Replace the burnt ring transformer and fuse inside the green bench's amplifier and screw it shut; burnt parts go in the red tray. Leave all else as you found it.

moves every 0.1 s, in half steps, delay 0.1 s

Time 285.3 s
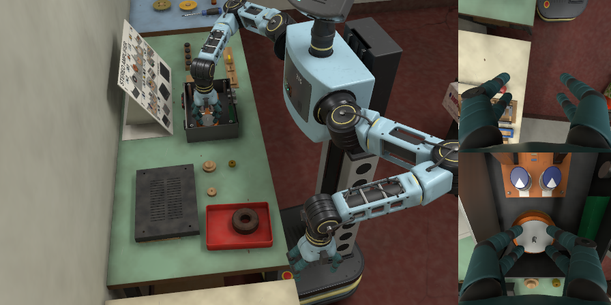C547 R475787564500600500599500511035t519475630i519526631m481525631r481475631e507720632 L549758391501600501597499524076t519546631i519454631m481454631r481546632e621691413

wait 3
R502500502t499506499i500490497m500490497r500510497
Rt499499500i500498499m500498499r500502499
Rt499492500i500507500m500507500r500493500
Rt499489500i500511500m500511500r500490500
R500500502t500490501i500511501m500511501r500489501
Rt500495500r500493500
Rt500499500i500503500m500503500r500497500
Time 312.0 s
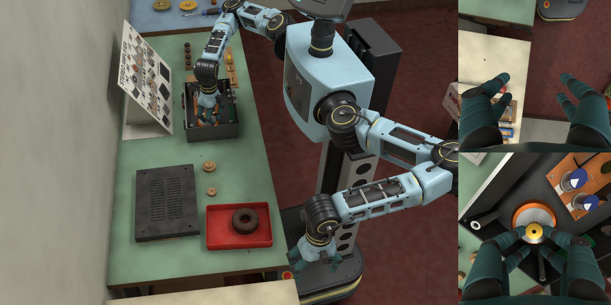C547 R478785561500600500556500583021t518481631i519518630m481514630r481486630e505719632 L549758391501600501597499524076t519546631i519454631m481454631r481546632e621692413

R490500492500584500500t500510497i500488496m500492497
R486500491500616500500
R482500493500640500500e488506490
R479500496500650500500
R478500500500654500500
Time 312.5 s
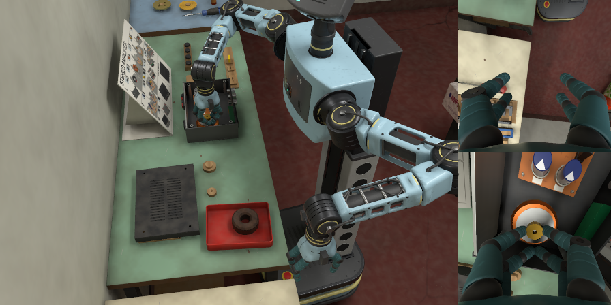C547 R476786560500600500595499530020t518482631i519518630m481507627r481493627e504721630 L549758391501600501597499524076t519546631i519454631m481454631r481546632e621692413

R476500505500656502500
R480500510500656502500
R480500514500656502500
R485500517500656500500
R488500521500656500500
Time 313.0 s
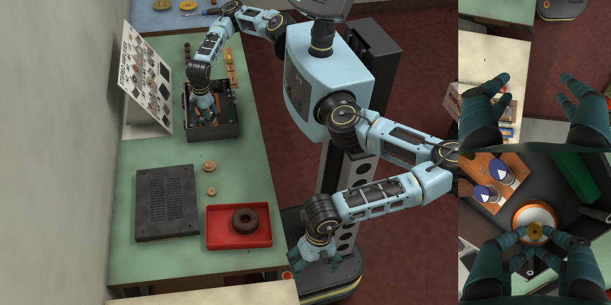C547 R472786561500600500573500431020t518483631i519518631m481507627r481493627e503722629 L549758391501600501597499524076t519546631i519454631m481454631r481546632e621692413

R493500524500656500500
R497500525500654502500
R503500526500654502500
R507500525500656502500
R513500524500656500500
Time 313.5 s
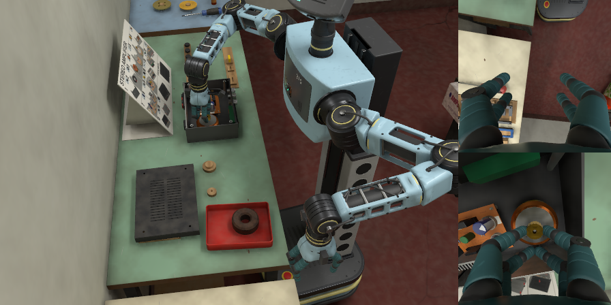C547 R471786564500600500486500401020t518483631i519518631m481507627r481493627e505721631 L549758391501600501597499524076t519546631i519454631m481454631r481546632e621692413

R517500521500656500500e517482515
R520500516500656500500e515478515
R523500512500656500500e513480512
R524500507500656500500e512488510
R525500501500656500500
